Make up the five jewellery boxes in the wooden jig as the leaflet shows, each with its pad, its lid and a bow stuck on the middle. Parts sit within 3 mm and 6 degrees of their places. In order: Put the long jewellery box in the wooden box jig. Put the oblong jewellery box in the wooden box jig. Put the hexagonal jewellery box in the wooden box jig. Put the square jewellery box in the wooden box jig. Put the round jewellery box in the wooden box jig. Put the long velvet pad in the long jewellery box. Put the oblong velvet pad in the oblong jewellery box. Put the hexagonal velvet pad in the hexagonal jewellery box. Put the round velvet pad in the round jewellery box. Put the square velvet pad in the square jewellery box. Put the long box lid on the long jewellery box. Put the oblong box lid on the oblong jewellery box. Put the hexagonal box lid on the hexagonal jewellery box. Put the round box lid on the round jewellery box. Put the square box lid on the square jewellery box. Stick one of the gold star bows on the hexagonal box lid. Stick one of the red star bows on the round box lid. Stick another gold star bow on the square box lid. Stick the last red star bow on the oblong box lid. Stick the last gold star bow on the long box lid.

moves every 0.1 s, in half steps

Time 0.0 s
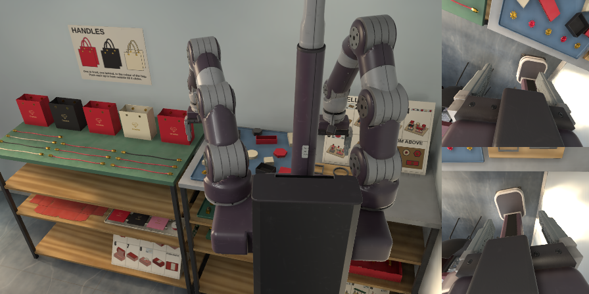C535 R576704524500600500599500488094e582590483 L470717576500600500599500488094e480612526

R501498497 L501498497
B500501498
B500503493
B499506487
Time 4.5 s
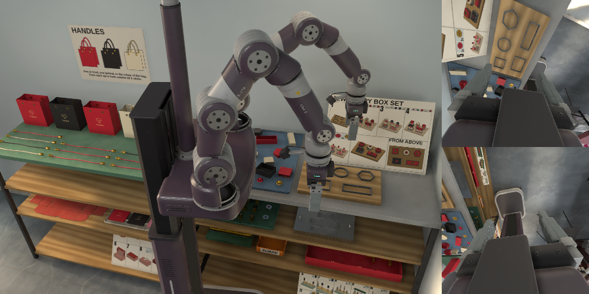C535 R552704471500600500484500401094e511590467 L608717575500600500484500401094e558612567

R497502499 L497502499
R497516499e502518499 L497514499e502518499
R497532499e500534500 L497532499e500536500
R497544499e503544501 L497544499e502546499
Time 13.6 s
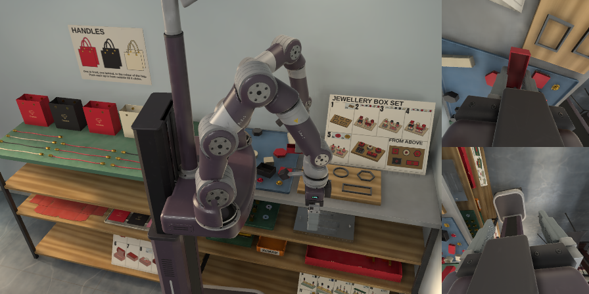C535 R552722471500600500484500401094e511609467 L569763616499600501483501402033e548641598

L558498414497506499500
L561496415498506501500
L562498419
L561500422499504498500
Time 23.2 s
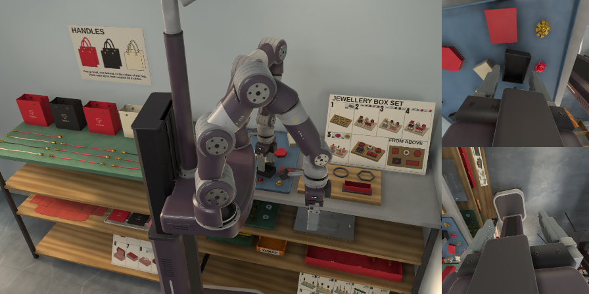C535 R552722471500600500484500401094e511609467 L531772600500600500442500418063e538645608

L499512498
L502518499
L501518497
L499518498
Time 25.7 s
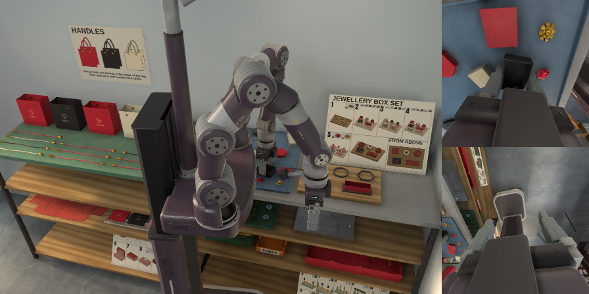C535 R552722471500600500484500401094e511609467 L532778600500600500443500418051e540652610

L497482499
L497468499
L501454497
L514446491500498500500
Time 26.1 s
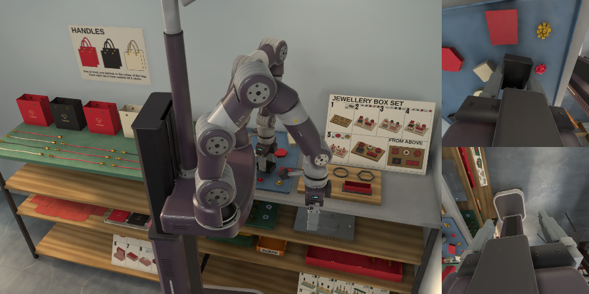C535 R552722471500600500484500401094e511609467 L532772600500600500443500418051e538645608

L531446479500496500500
L558462464500492500500
L577482452500486500500
L586494449500486500500
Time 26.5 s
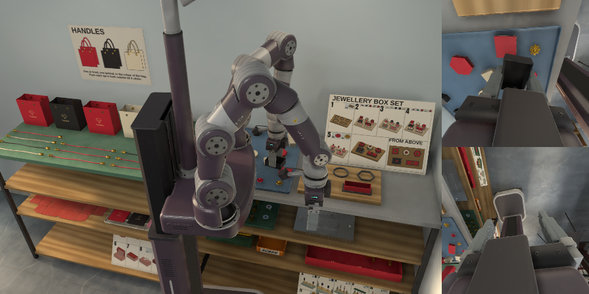C535 R552722471500600500484500401094e511609467 L541763595500600501447501415051e546636594

L587500451497486499500
L586500453497486499500
L586498453499486498500
L586498453499486498500e528508443
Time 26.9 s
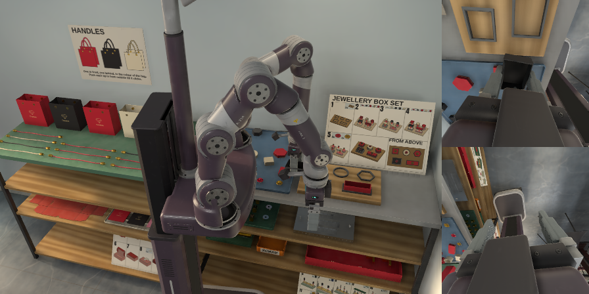C535 R552722471500600500484500401094e511609467 L563763583500600500458500409051e556636580

Re504498501 L586498455500486500500e520512445
L583502457502488499500
L568512457499488498500
L548524468499492498500
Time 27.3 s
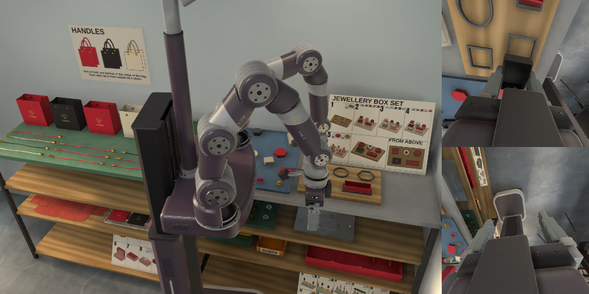C535 R552722471500600500484500401094e511609467 L580765573499600501467500406051e561640569

L527530481499496498500
L512528492
L501518497499498498500
L497508499
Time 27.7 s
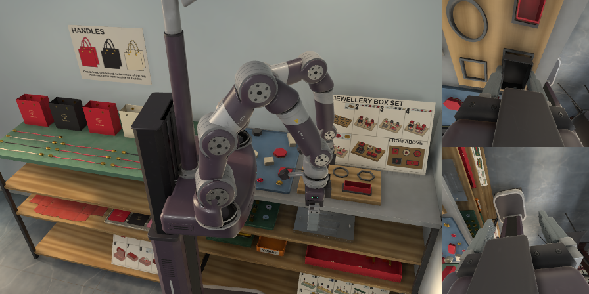C535 R552722471500600500484500401094e511609467 L584770571500600500469500405051e565646568

hold
hold
hold
L497502499
L499506498
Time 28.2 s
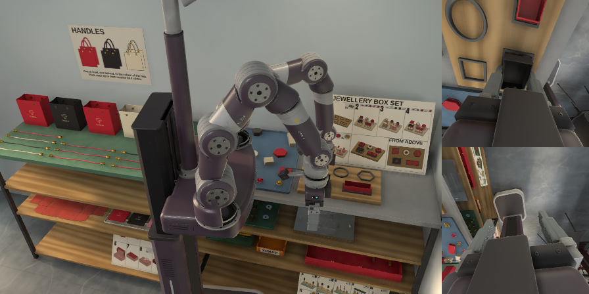C535 R552722471500600500484500401094e511609467 L584771571500600500470500405051e565647568

L497508499
L496508499
L497506499
L498506501
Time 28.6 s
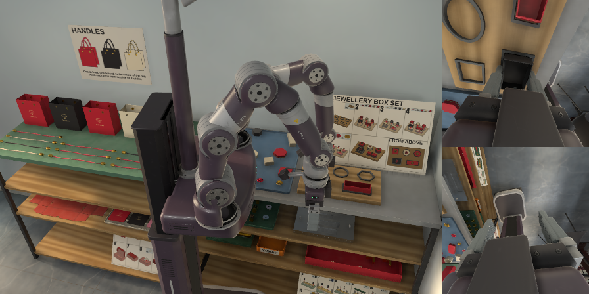C535 R552722471500600500484500401094e511609467 L584773571500600500470500405051e566648568

hold
hold
L497498499500502500515
L497498499500502500512
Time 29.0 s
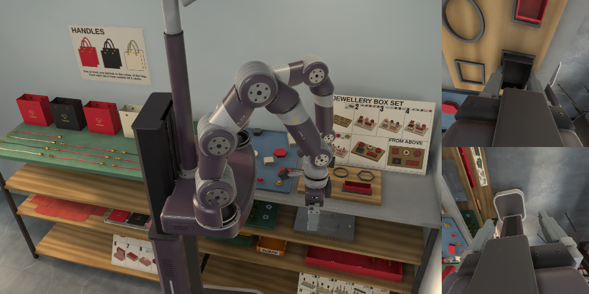C535 R552722471500600500484500401094e511609467 L584774571500600500469500405053e566649568

hold
hold
hold
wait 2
L500492500
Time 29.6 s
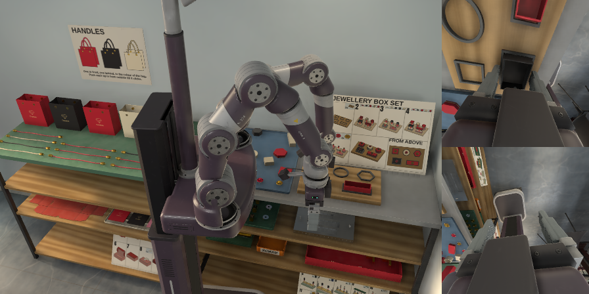C535 R552722471500600500484500401094e511609467 L584774571500600500469500405063e566649568

L500484500
L495470504
L486462509
L468468525500504500500
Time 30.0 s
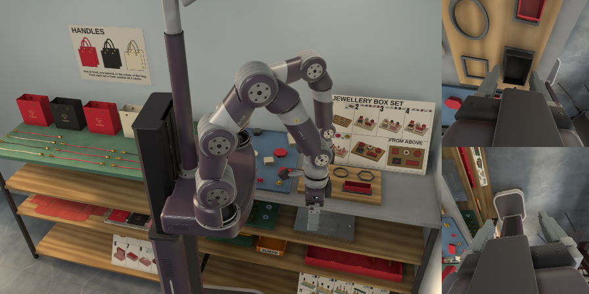C535 R552722471500600500484500401094e511609467 L583768572500600500469500405063e563644569

L449482544500506500500
L439492558500508500500
L432498564501508502500
L426500564501510502500
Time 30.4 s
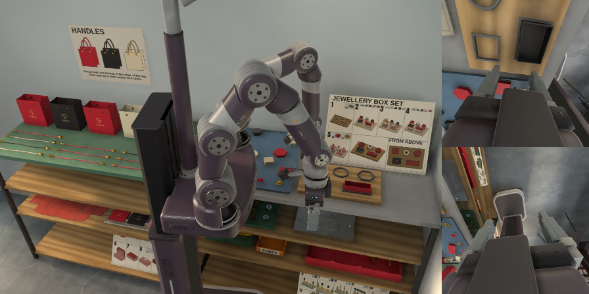C535 R552722471500600500484500401094e511609467 L571766584500600500463500407063e558640579

L428498563500510500500
L430496563500508500500
L430498564501508502500
L430498564501510502500
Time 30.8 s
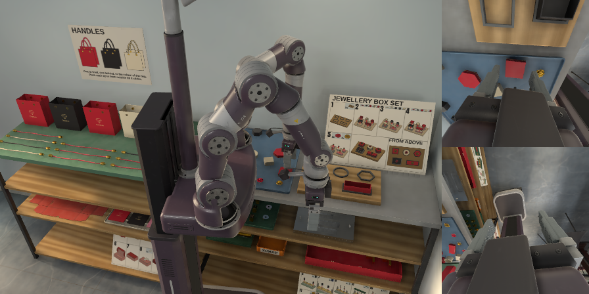C535 R552722471500600500484500401094e511609467 L555766597500600500457500410063e548640593

L430496564503510501500
L432496564503510501500
L432496564501510502500
L431496566501508502500
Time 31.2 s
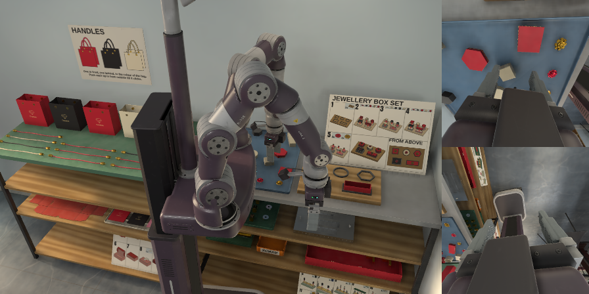C535 R552722471500600500484500401094e511609467 L539766611500600500450500414063e534640605

L429496567503508501500
L429496567503510501500
L431496566503510501500
L441496557501508502500
